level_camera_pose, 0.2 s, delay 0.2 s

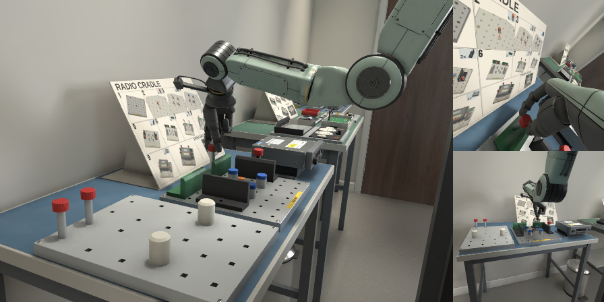R -26 234 995, 0 100 1, 7 -1 100, 0, tips 4 44 149, 35 67 150, 8 54 84, -13 51 74. Base. Camera 1157, 1 24 97, 100 -5 0
R493558499500600501507499600000t500500500i500500500m500500500r500500500 B500500500

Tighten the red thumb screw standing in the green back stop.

R493559499t516508497i493491495m500500499r500500499
